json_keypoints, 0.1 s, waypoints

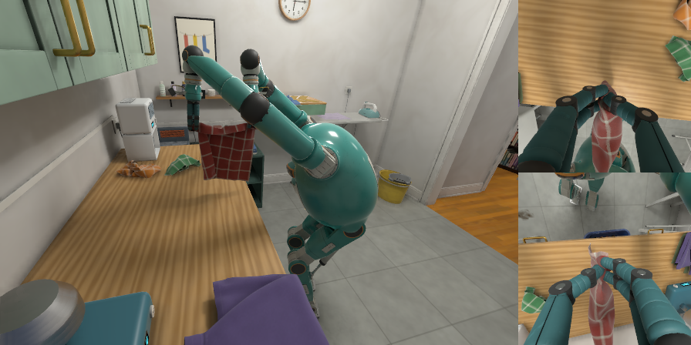R 346 148 1193, -7 17 -98, -34 92 18, 0, tips 0 -9 146, 12 2 147, -12 3 148. L 558 226 1194, 6 12 -99, 36 -93 -9, 0, tips 0 6 146, 12 -3 147, -12 -5 147. Base. Camera 236 1059 1433, 7 -89 -44, -99 -10 3
{"right": {"points": [354.1, 128.3, 1311.0, 349.7, 139.2, 1191.2, 342.8, 157.6, 1194.8], "thumb": [0.0, -9.1, 146.0], "index": [11.5, 2.4, 147.3], "middle": [-11.5, 2.7, 147.5]}, "left": {"points": [551.2, 212.2, 1312.9, 561.8, 217.1, 1193.1, 554.7, 235.7, 1194.9], "thumb": [0.0, 6.1, 145.5], "index": [11.5, -3.2, 147.2], "middle": [-11.5, -4.7, 146.6]}, "base": [0.0, 0.0, 0.000]}

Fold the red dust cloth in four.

{"right": {"points": [353.4, 129.9, 1310.6, 349.2, 139.7, 1190.7, 342.1, 158.0, 1194.1], "thumb": [0.0, 11.9, 134.5], "index": [11.5, -14.4, 138.5], "middle": [-11.5, -14.2, 138.8]}, "left": {"points": [550.9, 211.9, 1312.0, 561.5, 216.8, 1192.2, 554.4, 235.4, 1194.0], "thumb": [0.0, -13.5, 135.0], "index": [11.5, 12.8, 139.4], "middle": [-11.5, 10.5, 139.7]}, "base": [0.1, -0.3, 0.000]}
